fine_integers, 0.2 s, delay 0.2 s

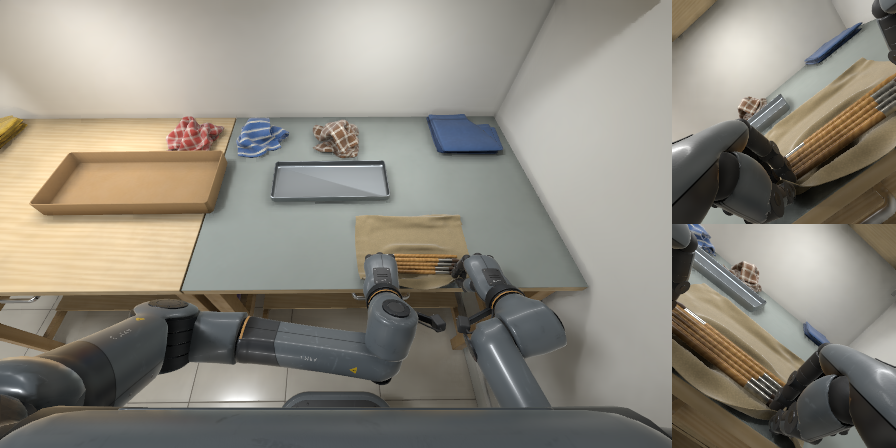R 406 -286 21, 30 0 -96, 96 0 30, 0, tips 16 39 125, 24 54 126, 6 51 126, -13 40 67. L 409 -104 17, 29 0 -96, -96 0 -29, 0, tips 18 -45 120, 25 -58 124, 6 -52 122, -13 -41 59. Base. Head 0 54. Camera 123 0 629, 58 0 -81, 0 -100 0
40583,-28600,2053,20616,20596,3142,0,1642,3892,12486,2405,5377,12566,560,5088,12590,-1309,4017,6688,40926,-10403,1685,-20611,20622,-3105,0,1781,-4533,12036,2450,-5794,12375,560,-5169,12167,-1330,-4057,5898,0,0,0,0,9494

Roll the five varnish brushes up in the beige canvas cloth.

40568,-28604,1977,20624,20602,3128,0,2219,7896,10412,2200,3165,11561,560,3106,11348,-1309,4017,6388,40964,-10390,1657,-20606,20611,-3096,0,2182,-7086,10627,2352,-4157,11709,560,-4025,11579,-1333,-4192,5689,5,0,6,-4,9498
